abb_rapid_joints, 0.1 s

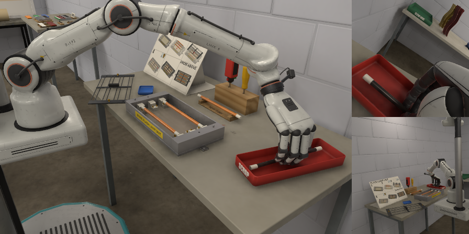R joints 31 56 57 -57 61 64, 697 -503 19, 2 -2 -100, 1 -100 2, 6, tips 21 53 176, 29 81 178, 5 79 178, -18 76 172, -39 78 155. Torso joints 505. Base. Camera 78 -965 506, 41 79 -46, 89 -46 0
MoveAbsJ [31.0,55.8,57.0,-57.2,60.7,64.2], vmax, fine, tool0;
g_MoveTo 6.3;
Set_thumb [21.5,52.6,176.3];
Set_index [29.4,81.1,178.1];
Set_middle [5.1,79.1,178.0];
Set_ring [-18.1,75.8,172.2];
Set_little [-39.2,78.1,154.8];
Set_torso [505.0];
Set_base [0.0,0.0,0.0];

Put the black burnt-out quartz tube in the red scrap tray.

MoveAbsJ [30.9,55.7,57.0,-57.2,60.9,64.0], vmax, fine, tool0;
g_MoveTo 0.0;
Set_thumb [21.0,61.1,173.3];
Set_index [29.4,75.1,176.1];
Set_middle [5.6,76.2,177.0];
Set_ring [-17.6,74.3,171.7];
